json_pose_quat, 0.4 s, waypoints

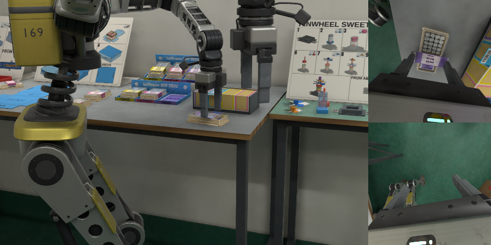R 378 -410 223, 0 0 -100, 0 -100 0, 110. L 395 123 40, 0 0 -100, 63 77 0, 74. Base. Camera 127 -1309 435, 12 95 -29, 99 -13 -2
{"right": {"position": [0.378, -0.410, 0.223], "rotation": [0.000, -1.000, 0.000, 0.000], "gripper": 0.110}, "left": {"position": [0.395, 0.123, 0.040], "rotation": [0.001, 0.336, 0.942, 0.001], "gripper": 0.074}, "base": [0.000, 0.000, 0.000]}

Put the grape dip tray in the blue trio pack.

{"left": {"position": [0.396, 0.124, 0.023]}}
